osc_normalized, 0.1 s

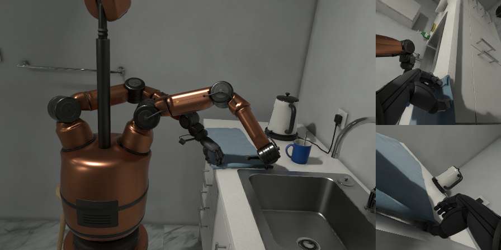R -10 -711 932, 38 -18 -91, 82 -38 42, 33, tips 13 17 104, 18 63 105, 3 63 106, -10 63 102. L -9 -469 925, 4 -25 -97, 67 72 -16, 35, tips 13 -15 104, 18 -64 106, 3 -63 105, -10 -63 102. Camera -1311 -255 1590, 93 -6 -35, -4 -100 7

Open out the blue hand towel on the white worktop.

[-0.009, 0.000, 0.006, 0.000, 0.000, 0.000, 0.11, 0.000, 0.000, 0.000, 0.000, 0.000, 0.000, 0.000, 0.000, 0.000, 0.000, 0.000, 0.000, -0.008, 0.004, 0.006, 0.000, 0.000, 0.000, 0.12, 0.000, 0.000, 0.000, -0.001, 0.006, -0.003, 0.000, 0.000, 0.000, 0.000, 0.000, 0.000]
